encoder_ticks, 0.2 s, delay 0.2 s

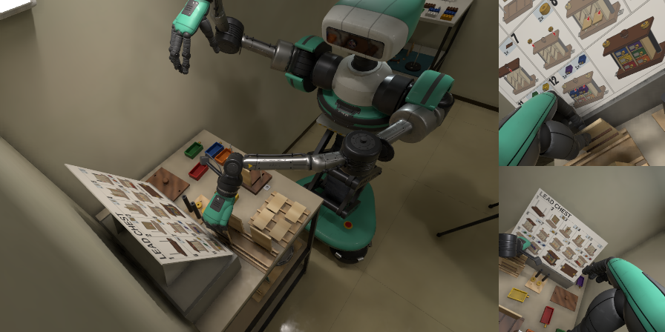R joints 132 50 -60 84 -97 115 -148, 472 -282 1299, 0 0 -100, 100 0 0, 96, tips 15 -12 123, 21 106 124, 4 106 125, -13 107 122, -28 104 102. L joints 102 -8 -90 42 58 -71 62, 689 -85 917, 0 0 -100, -99 -11 0, 0, tips 15 -42 124, 16 -56 125, 7 -44 63, -10 -41 57, -21 -41 51. Torso joints 190. Base. Camera 862 297 1672, -41 -48 -78, -67 74 -9
3551,2616,1370,3008,944,3360,361,96,15,-12,123,21,106,124,4,106,125,-13,107,122,-28,104,102,3207,1955,1028,2527,2707,1235,2753,0,15,-42,124,16,-56,125,7,-44,63,-10,-41,57,-21,-41,51,190,0,0,2048

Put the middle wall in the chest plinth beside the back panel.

3551,2616,1370,3008,944,3360,361,96,15,-12,123,21,106,124,4,106,125,-13,107,122,-28,104,102,3234,1956,1050,2532,2716,1206,2739,0,20,-75,105,23,-23,105,7,-45,62,-10,-42,57,-21,-42,50,190,0,0,2048
